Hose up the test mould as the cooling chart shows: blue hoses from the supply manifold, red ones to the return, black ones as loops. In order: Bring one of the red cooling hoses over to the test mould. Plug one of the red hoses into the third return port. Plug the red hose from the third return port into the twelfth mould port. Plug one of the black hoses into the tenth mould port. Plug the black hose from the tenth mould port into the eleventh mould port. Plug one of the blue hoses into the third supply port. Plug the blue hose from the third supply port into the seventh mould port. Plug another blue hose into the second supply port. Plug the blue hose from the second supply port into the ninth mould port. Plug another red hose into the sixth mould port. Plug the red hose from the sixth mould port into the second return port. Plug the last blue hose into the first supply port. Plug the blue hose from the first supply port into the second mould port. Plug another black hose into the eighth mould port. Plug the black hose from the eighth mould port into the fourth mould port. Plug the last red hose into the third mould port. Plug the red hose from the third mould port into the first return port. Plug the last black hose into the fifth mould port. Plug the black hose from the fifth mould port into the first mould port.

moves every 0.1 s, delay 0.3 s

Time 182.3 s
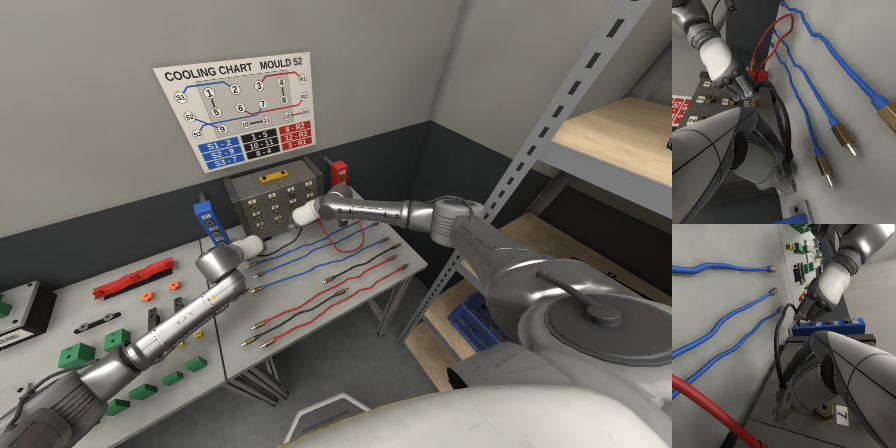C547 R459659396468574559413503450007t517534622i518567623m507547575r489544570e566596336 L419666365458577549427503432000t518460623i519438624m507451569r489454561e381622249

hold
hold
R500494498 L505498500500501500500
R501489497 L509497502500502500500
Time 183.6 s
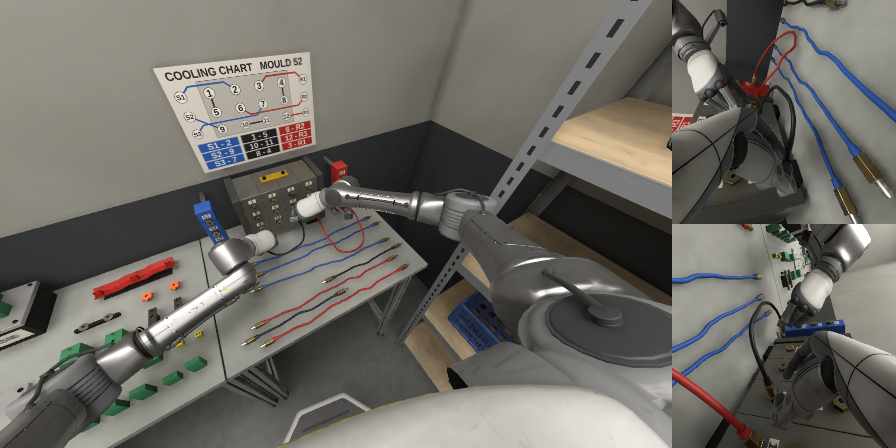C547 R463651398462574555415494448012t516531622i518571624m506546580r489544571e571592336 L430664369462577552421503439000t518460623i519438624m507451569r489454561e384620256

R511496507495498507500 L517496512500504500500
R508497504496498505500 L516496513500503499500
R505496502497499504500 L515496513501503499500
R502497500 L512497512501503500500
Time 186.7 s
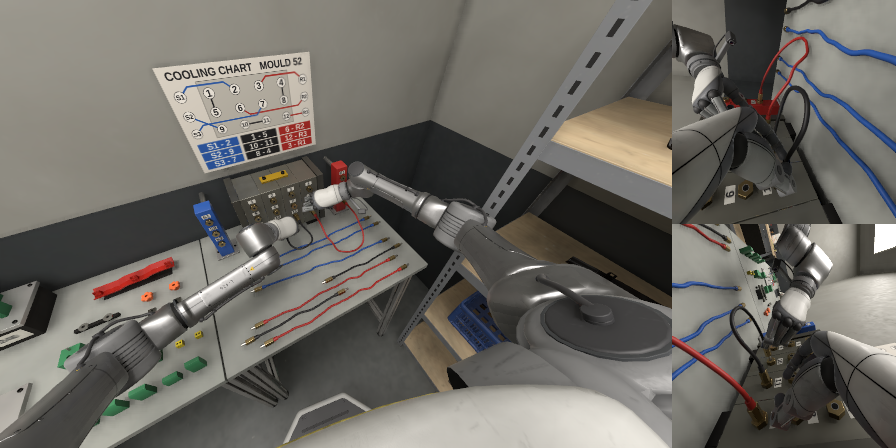C547 R471648403444572541421470446012t516531622i518571624m506546580r489544571e570598333 L446660384465571561415503448000t518460623i519438624m507451569r489454561e395618269

hold
L499499500
L499499500
L498499501
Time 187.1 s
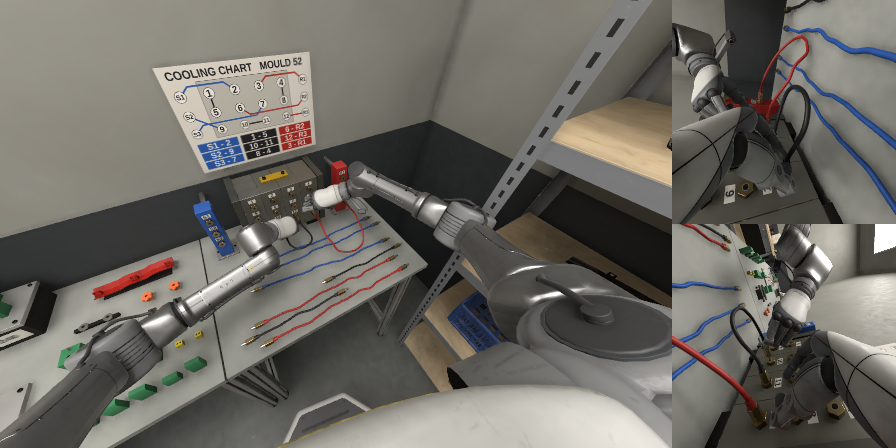C547 R471648403444572541421470446012t516531622i518571624m506546580r489544571e570598333 L445660385465571561415503448000t518460623i519438624m507451569r489454561e395618270

hold
L498499501
L498499501i501507497
L500499499t501492497i502508496m500500499
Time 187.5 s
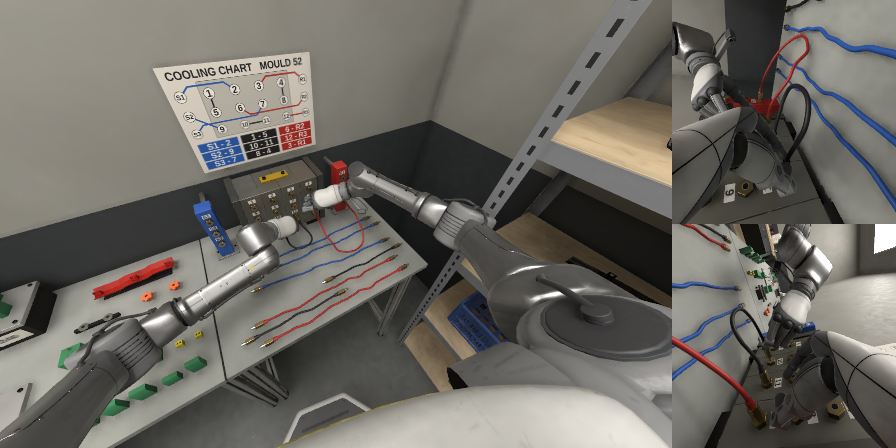C547 R471648403444572542421470446012t516531622i518571624m506546580r489544571e570598333 L445660385465571561415503448000t518460622i519438624m507451569r489454561e395618270

Lt501491497i502509496r500499499
Lt501491497
Lt501491497
Lt501491497
hold
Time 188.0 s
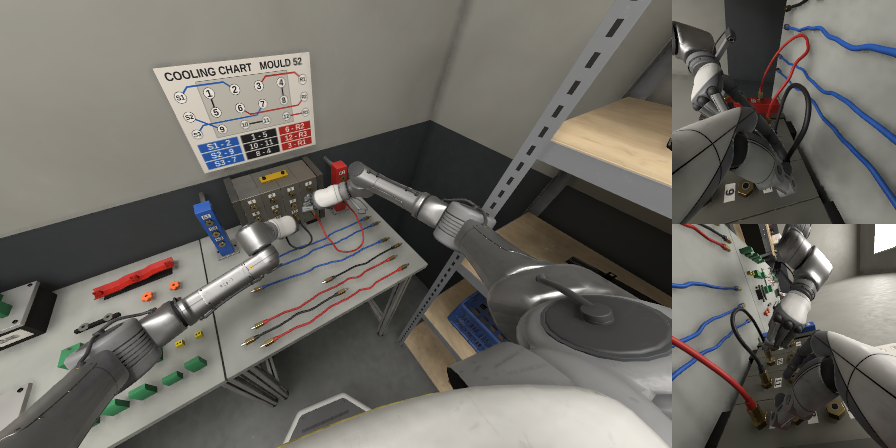C547 R471648403444572541421470446012t516531622i518571624m506546580r489544571e570598333 L445660385465571561415503448000t518460622i519438624m507451568r489454561e395618270

Lt501491497
L499499499t501489496i501511495
L499499500t501488495
L498499501t501488495i502512494
Lt502485494i503514492
L498499502t502483493i504516491
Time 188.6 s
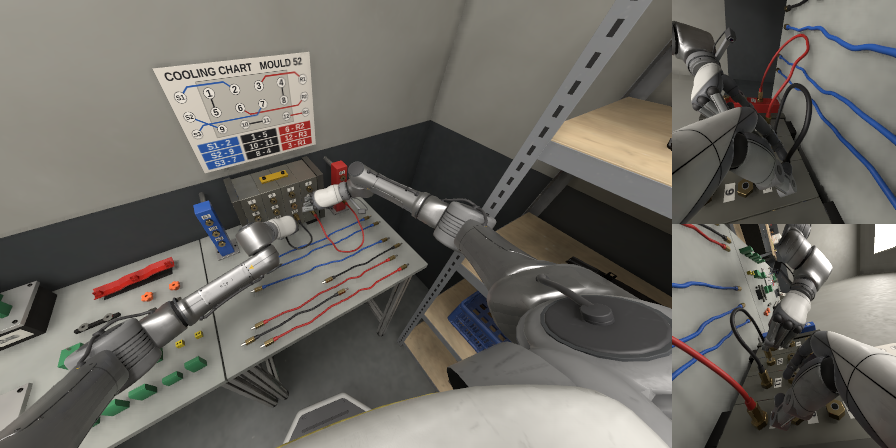C547 R471648403444572542421470446012t516531622i518571624m506546580r489544571e570598333 L445660385465571561415503448000t518460623i519439624m507452568r489453560e395618270

L498499503t502480491i504519489
L497499503t502478490i504521488
L497499503t503476489i505523486
Lt503475488
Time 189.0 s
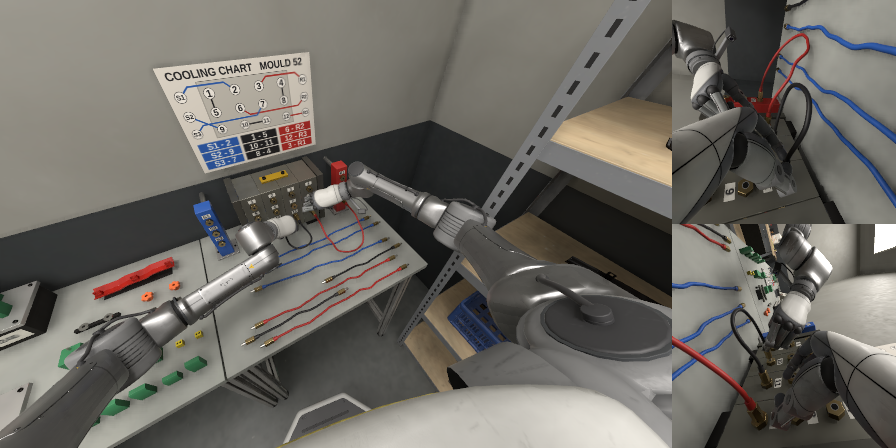C547 R471648403444572542421470446012t516531622i518571624m506546580r489544571e570598334 L445660386465571561415503448000t518460622i519439624m507452568r489453560e395617271

L498499503t503475488i504523485
Lt503475488
L497499504t503475488
L496500504t503475488
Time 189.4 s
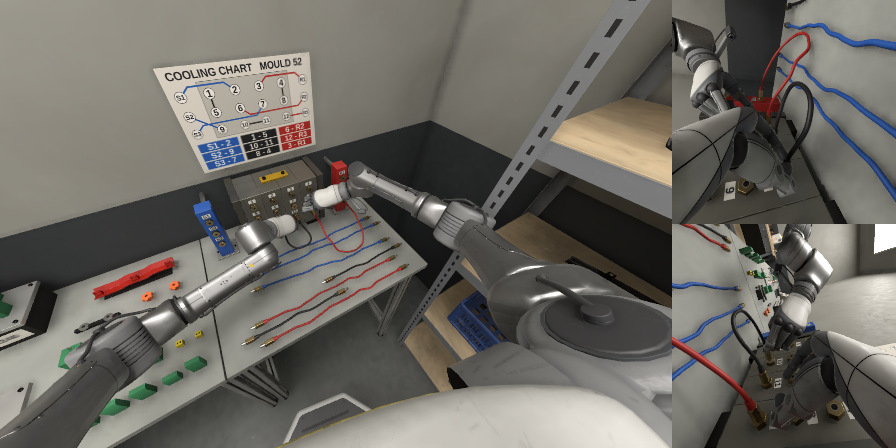C547 R471648403444572542421470446012t516531622i518571624m506546580r489544571e569598334 L444660387465571561415503448000t518460622i519439624m507452568r489453560e395617271

L496500505t503475488
L496500505t503475489
L495500505t503475489
L495500505t503475489
